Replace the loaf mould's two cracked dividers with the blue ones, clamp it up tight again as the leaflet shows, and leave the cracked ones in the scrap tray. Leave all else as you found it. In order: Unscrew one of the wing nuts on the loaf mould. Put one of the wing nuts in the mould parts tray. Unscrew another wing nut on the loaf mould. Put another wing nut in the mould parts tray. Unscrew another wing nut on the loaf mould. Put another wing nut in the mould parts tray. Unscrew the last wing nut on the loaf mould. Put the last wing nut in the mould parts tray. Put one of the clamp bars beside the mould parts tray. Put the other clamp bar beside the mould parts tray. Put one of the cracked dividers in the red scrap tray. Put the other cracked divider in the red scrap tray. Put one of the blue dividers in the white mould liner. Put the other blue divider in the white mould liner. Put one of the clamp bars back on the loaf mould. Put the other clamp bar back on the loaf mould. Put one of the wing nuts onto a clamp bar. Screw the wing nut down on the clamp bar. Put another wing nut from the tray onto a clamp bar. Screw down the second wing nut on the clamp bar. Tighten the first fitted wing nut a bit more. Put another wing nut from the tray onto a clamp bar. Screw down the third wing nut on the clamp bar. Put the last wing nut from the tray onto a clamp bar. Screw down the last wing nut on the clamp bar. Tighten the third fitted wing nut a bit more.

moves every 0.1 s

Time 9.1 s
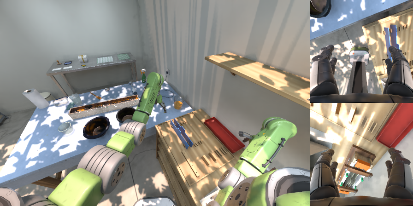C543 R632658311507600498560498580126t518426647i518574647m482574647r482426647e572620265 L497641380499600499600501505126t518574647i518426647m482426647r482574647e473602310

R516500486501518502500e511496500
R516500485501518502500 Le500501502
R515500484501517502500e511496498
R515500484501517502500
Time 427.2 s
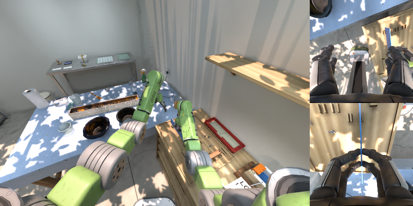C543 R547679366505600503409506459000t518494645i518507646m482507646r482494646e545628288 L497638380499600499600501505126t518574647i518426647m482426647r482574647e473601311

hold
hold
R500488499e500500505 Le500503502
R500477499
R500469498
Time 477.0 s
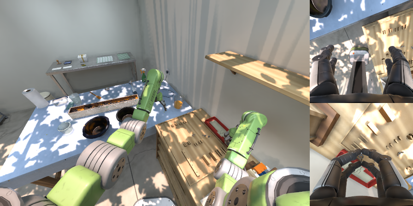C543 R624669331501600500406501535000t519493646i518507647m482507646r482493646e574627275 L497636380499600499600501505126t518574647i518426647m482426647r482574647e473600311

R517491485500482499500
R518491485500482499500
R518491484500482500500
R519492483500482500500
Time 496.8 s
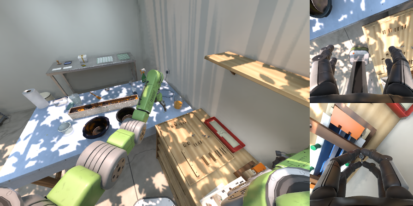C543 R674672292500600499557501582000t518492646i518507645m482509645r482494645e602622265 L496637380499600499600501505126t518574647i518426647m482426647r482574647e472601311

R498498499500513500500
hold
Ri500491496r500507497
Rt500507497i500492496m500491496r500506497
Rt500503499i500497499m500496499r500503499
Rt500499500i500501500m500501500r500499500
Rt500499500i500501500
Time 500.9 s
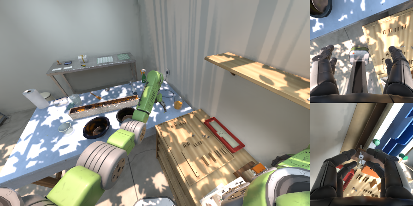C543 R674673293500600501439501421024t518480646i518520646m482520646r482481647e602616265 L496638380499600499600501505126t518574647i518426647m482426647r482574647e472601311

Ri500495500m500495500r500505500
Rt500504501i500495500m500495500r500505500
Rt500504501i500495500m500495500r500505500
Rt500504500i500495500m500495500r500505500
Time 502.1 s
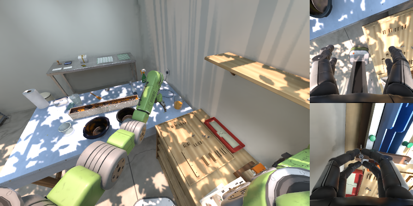C543 R674673292500600501413500450003t518489646i518508646m482510647r482493646e602617265 L496638380499600499600501505126t518574647i518426647m482426647r482574647e472601311

R499499498500557499500t500509496i500489495m500487494r500511495
R498499498500558500500i500492496
R498499498500558500500t500506497i500494497m500490495r500508496
R499499498500558500500i500495498m500491496r500507497
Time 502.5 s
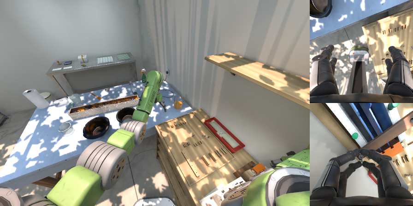C543 R674673292501600500405501530000t518490646i518505644m482508646r482494645e602619265 L496638380499600499600501505126t518574647i518426647m482426647r482574647e472601311

R498498498500558500500m500490495r500508496
R498498498500557500500t500507497i500493497m500488495
R498499498500557500500m500488494r500509496
R498499498500558500500
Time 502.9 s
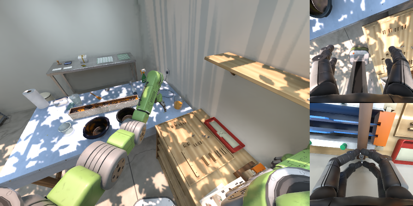C543 R674673292501600499458501591000t518491646i518506645m482509646r482495645e602621265 L496638380499600499600501505126t518574647i518426647m482426647r482574647e472601311

R498499498501558500500
R498499498500557500500
R498499498500553500500
R498499498500548500500
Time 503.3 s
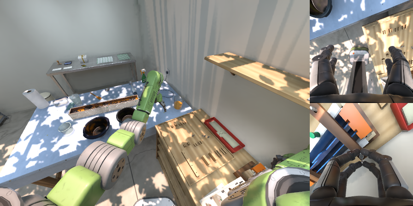C543 R674674292500600499537501593000t518491646i518506645m482509646r482495645e602622265 L496638380499600499600501505126t518574647i518426647m482426647r482574647e472601311

R498499499500531500500
R498499499500513500500
hold
hold
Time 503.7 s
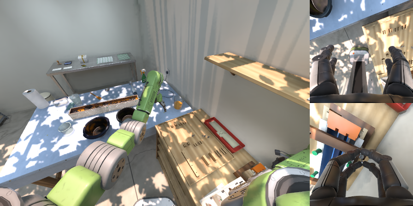C543 R674674292500600499561501579000t518491646i518506645m482509646r482495645e603622265 L496638380499600499600501505126t518574647i518426647m482426647r482574647e472601311

Rt500505498i500493497m500489495r500507497
Rt500502499i500497499m500495498r500503499
Rt500499500i500501500m500501500r500499500
Rt500499500m500501500r500499500
Rt500498500i500502500m500502500r500498500
Rt500498500i500502500m500502500r500498500
Rt500495500i500505500m500504500r500495500
Rt500490500i500512501m500510500r500487501
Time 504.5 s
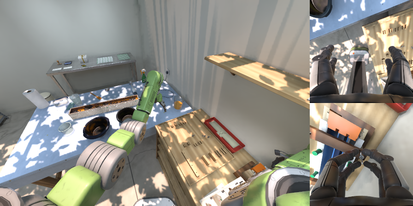C543 R674674292499600499561501579008t518486646i518510645m482514646r482491645e603622265 L496638380499600499600501505126t518574647i518426647m482426647r482574647e472601311

Rt500489500i500514501m500511500r500485501
R499498498i500512501r500487501
Rt500496501m500505501
hold
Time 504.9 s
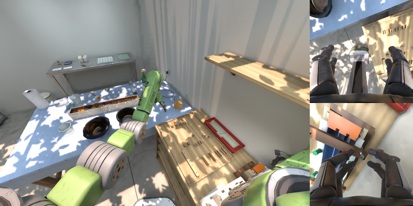C543 R674674292500600499561501579031t518476646i518523646m482523646r482476646e603622265 L496638380499600499600501505126t518574647i518426647m482426647r482574647e472601311

R499498499500499500500
R499499499500485500500
R498499499501468500500
R498499499501454500500
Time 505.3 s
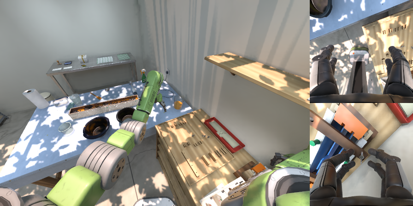C543 R674674292500600499535501594032t518476647i518524646m482524647r482476646e602622265 L496638380499600499600501505126t518574647i518426647m482426647r482574647e472601311

R499498499500447500500
R499499499500443500500
R498499499500442500500
R498499498500442499500
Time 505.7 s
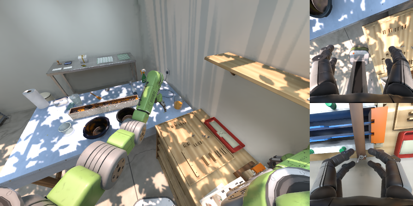C543 R674674292501600499456501590032t518476647i518524646m482524647r482476646e602621265 L496638380499600499600501505126t518574647i518426647m482426647r482574647e472601311

R498499499500443499500
R499499499500443500500
R499498499500442500500
R499498498500442500500
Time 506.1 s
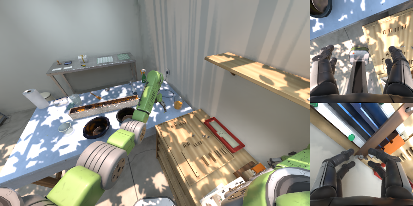C543 R674674292501600500404501527032t518476647i518524646m482524647r482476646e602620265 L496638380499600499600501505126t518574647i518426647m482426647r482574647e472601311

R499499498500442500500
R499499499500443500500
R498499499500443500500
R498498499500447500500
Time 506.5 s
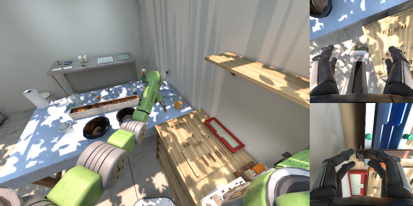C543 R674674292500600501415501448032t518476647i518524646m482524647r482476646e602618265 L496638380499600499600501505126t518574647i518426647m482426647r482574647e472601311

R499498499500453500500
R499499499500469500500
hold
hold
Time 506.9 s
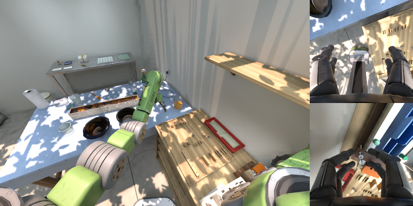C543 R674674293500600500439500421032t518476647i518524646m482524647r482476646e602616265 L496638380499600499600501505126t518574647i518426647m482426647r482574647e472601311

hold
Rt500505500i500496500m500495500r500504500
Rm500494500r500505500
Rt500506499i500496500
Rt500506499i500496500m500494499r500505500
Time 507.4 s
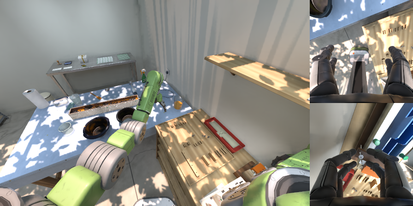C543 R674674293500600501439500421023t518482646i518520646m482519647r482480646e602616265 L496638380499600499600501505126t518574647i518426647m482426647r482574647e472601311

Rt500505500i500496500m500494499r500505500
Ri500496500m500494499r500505500
Rt500504500i500496500m500495500r500505500
Rt500505500i500496500m500496500r500505500
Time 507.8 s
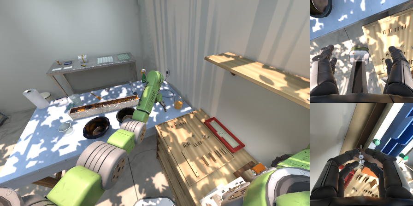C543 R674674293500600501439500421013t518487646i518516646m482513646r482486647e602616265 L496638380499600499600501505126t518574647i518426647m482426647r482574647e472601311

Ri500496500r500505500
Ri500496500m500498500
Rt500501500i500498500m500501500r500501500
Rt500504498i500496498m500495498r500504498
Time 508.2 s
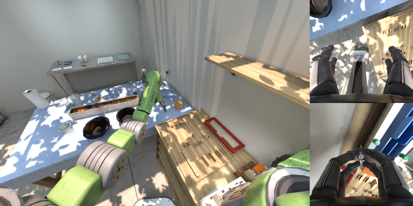C543 R674674293500600501439500421007t518489647i518512646m482511646r482489646e602616265 L496638380499600499600501505126t518574647i518426647m482426647r482574647e472601311

Rt500505497i500495497m500493497r500506497
Rt500504498i500497498m500495498r500504498
R499498498501506500500t500504499i500497500m500496499r500503499
R499498498501523500500t500504499i500497500m500495499r500504499
